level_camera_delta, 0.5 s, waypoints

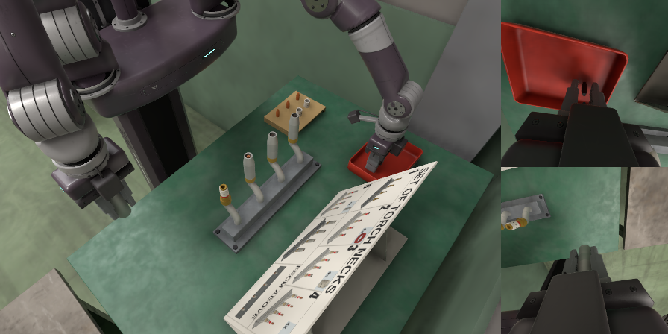R -251 479 284, 0 100 0, -67 0 -74, 25. L 302 702 526, 0 100 1, -68 0 -74, 24. Base. Camera 1581, -4 80 60, 100 5 0

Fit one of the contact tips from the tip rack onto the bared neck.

R500500500500500500489 L497459503 B500500500
